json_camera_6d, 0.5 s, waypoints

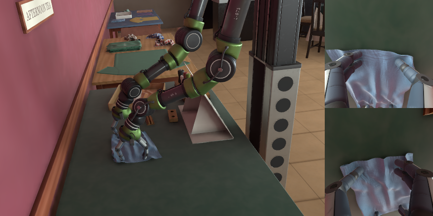R -167 122 1465, 19 88 43, 98 -22 2, 70, tips 0 -45 145, 12 43 147, -12 42 147. L -123 206 1292, 8 90 43, -99 12 -7, 75, tips 0 46 145, 12 -45 147, -12 -46 146. Base. Camera 743, -7 -90 -42
{"right": {"position": [-0.167, 0.122, 1.465], "rotation": [-0.112, -0.420, 0.900, 0.976, -0.219, 0.020], "gripper": 0.070, "thumb": [0.000, -0.045, 0.145], "index": [0.012, 0.043, 0.147], "middle": [-0.012, 0.042, 0.147]}, "left": {"position": [-0.123, 0.206, 1.292], "rotation": [0.117, 0.418, -0.901, -0.990, 0.124, -0.071], "gripper": 0.075, "thumb": [0.000, 0.046, 0.145], "index": [0.012, -0.045, 0.147], "middle": [-0.012, -0.046, 0.146]}, "base": [0.000, 0.000, 0.000]}

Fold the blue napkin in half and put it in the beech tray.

{"right": {"position": [-0.172, 0.123, 1.465], "rotation": [-0.112, -0.420, 0.900, 0.975, -0.221, 0.019], "gripper": 0.073, "thumb": [0.000, -0.047, 0.145], "index": [0.012, 0.043, 0.147], "middle": [-0.012, 0.043, 0.147]}, "left": {"position": [-0.123, 0.206, 1.292], "rotation": [0.116, 0.420, -0.900, -0.990, 0.118, -0.073], "gripper": 0.074, "thumb": [0.000, 0.047, 0.146], "index": [0.012, -0.043, 0.147], "middle": [-0.012, -0.046, 0.146]}, "base": [0.000, 0.000, 0.001]}
